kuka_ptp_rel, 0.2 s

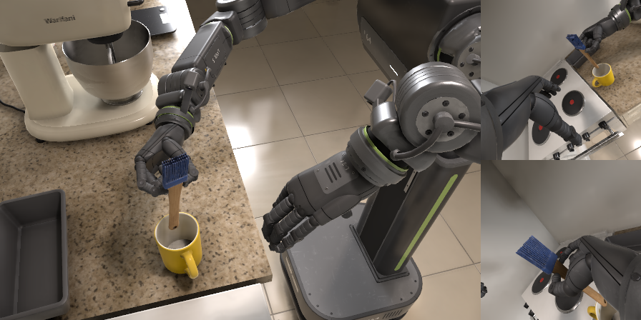R joints 72 1 -76 66 -88 15 -121, 578 251 251, -26 94 -20, 96 26 1, 13, tips 14 19 91, 16 50 93, 5 38 52, -9 36 47, -19 35 43. L joints 27 103 -8 125 90 -68 35, 422 369 298, 0 0 -100, -100 0 0, 81, tips 13 10 103, 18 -89 104, 3 -90 105, -11 -90 102, -24 -88 86. Torso joints 799. Camera 568 616 728, -15 -64 -76, -97 24 0

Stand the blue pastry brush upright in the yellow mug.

R: PTP_REL {A1 -0.97, A2 -0.29, A3 0.45, A4 -1.01, A5 1.43, A6 0.78, A7 -0.80}
R: GRIP(0.0)
L: PTP_REL {A1 -0.10, A2 -0.03, A3 0.12, A4 0.00, A5 -0.02, A6 -0.03, A7 0.02}
